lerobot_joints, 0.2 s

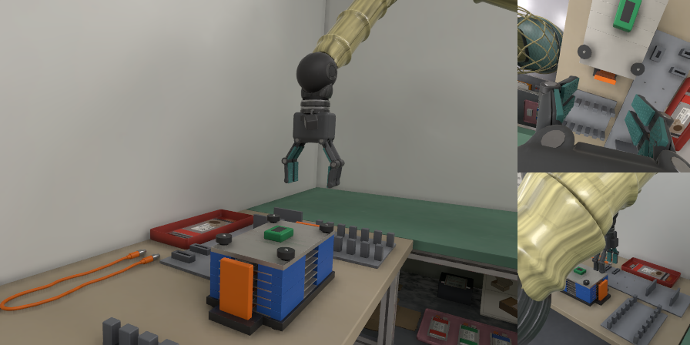R joints 127 26 31 111 -64 -45 -19, 689 -161 1020, -1 0 -100, 97 -26 -1, 87. Torso joints 772. Base. Camera 596 612 1130, 27 -96 -13, -96 -27 3
{"j1.pos": 126.9, "j2.pos": 26.2, "j3.pos": 30.8, "j4.pos": 111.1, "j5.pos": -64.0, "j6.pos": -44.9, "j7.pos": -18.9, "grip.pos": 78, "t1.pos": 771.9, "forward.pos": 0.0, "left.pos": 0.0, "turn_left.pos": 0.0}

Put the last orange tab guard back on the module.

{"j1.pos": 127.3, "j2.pos": 26.3, "j3.pos": 31.0, "j4.pos": 111.0, "j5.pos": -63.4, "j6.pos": -45.5, "j7.pos": -19.3, "grip.pos": 99, "t1.pos": 771.9, "forward.pos": 0.0, "left.pos": 0.0, "turn_left.pos": 0.0}
